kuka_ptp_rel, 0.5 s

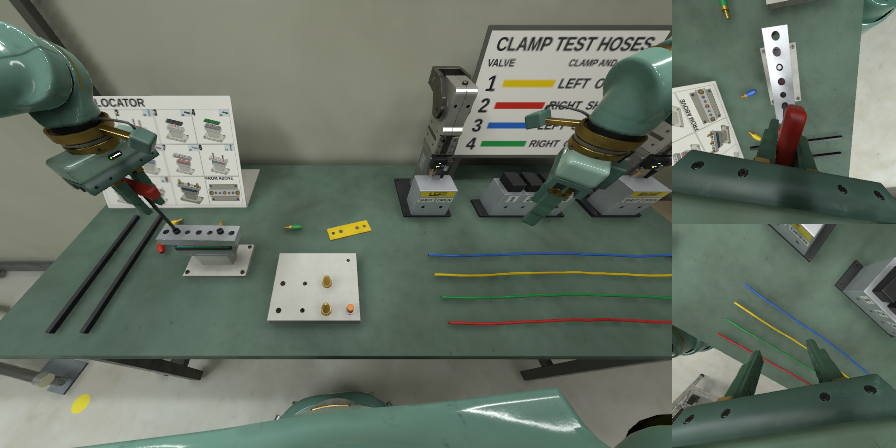R joints 110 80 -92 114 -126 122 -51, 401 -404 201, 0 -1 -100, 69 -72 0, 61. L joints 118 58 -105 104 137 -110 -37, 474 307 207, 0 0 -100, -89 46 0, 16. Torso joints 320. Base. Camera 149 -7 501, 63 -6 -77, -10 -100 0

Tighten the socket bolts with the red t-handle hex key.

L: PTP_REL {A1 -1.38, A2 0.30, A3 0.08, A4 0.48, A5 -1.66, A6 1.28, A7 -0.43}
L: GRIP(0.0)
